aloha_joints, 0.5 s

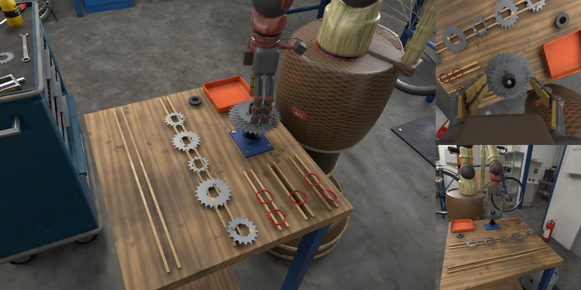R joints 1 -4 37 113 0 33 41, 441 -6 134, 0 0 -100, -66 -75 0, 104. Torso joints 255. Base. Camera 1000 391 668, -51 -48 -71, -71 71 3
[0.016, -0.064, 0.640, 1.978, -0.002, 0.582, 0.712, 0.79, 0.255, 0.000, 0.000, 0.000]

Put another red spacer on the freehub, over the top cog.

[-0.129, 0.033, 0.567, 1.823, 0.005, 0.717, 1.284, 0.48, 0.255, 0.000, 0.000, 0.000]
